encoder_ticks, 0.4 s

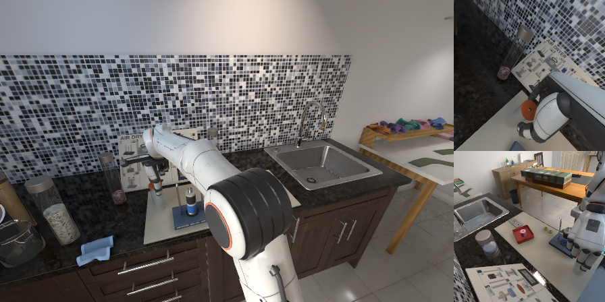R joints -22 22 79 -14 48 -11, 716 285 123, 0 0 -100, 94 35 0, 40, tips 21 24 176, 22 109 178, 9 62 105, -14 57 94, -30 55 85. Torso joints 430. Camera 31 137 618, 86 -20 -46, -23 -97 0
1798,2297,2950,1893,2597,1924,40,21,24,176,22,109,178,9,62,105,-14,57,94,-30,55,85,430

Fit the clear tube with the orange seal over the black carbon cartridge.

1798,2297,2950,1893,2597,1924,30,21,32,176,22,102,178,9,62,106,-14,57,94,-30,55,85,430
